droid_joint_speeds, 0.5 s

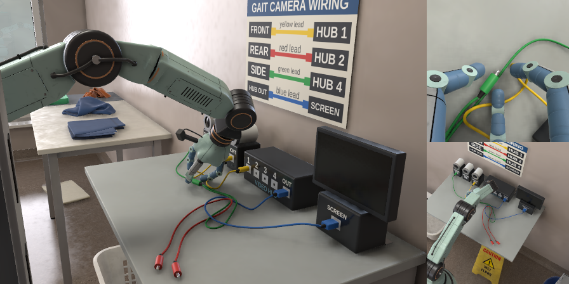R joints 2 54 57 -144 -79 131, 599 119 30, -18 57 -80, 84 51 17, 36, tips 0 -26 146, 22 13 146, -22 13 146. Torso joints 287. Base. Camera 166 -791 427, 45 84 -29, 88 -47 0

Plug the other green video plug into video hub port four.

[0.04, -0.06, 0.18, 0.10, 0.04, -0.19, 0.75, 0.000, 0.000, 0.000, 0.000, 0.000, 0.000, 0.000, 0.000, 0.000, 0.000, 0.000, 0.000, 0.000]
